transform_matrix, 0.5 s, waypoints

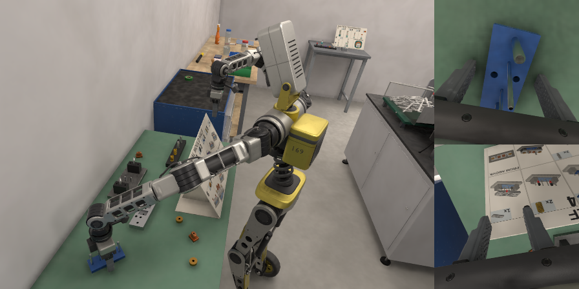R 365 4 302, 0 0 -100, -42 91 0, 44. L 328 698 14, 0 0 -100, -94 35 0, 80. Base. Camera -248 1038 910, 41 -73 -55, -83 -54 9
right matrix: -0.906 -0.423 -0.001 0.365 -0.423 0.906 0.002 0.004 0.000 0.002 -1.000 0.302; gripper: 0.044
left matrix: -0.354 -0.935 0.004 0.328 -0.935 0.354 0.000 0.698 -0.001 -0.004 -1.000 0.014; gripper: 0.080
base: 0.000 0.000 0.000

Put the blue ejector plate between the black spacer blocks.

left matrix: -0.355 -0.935 0.005 0.329 -0.935 0.355 0.001 0.698 -0.003 -0.004 -1.000 0.013; gripper: 0.040
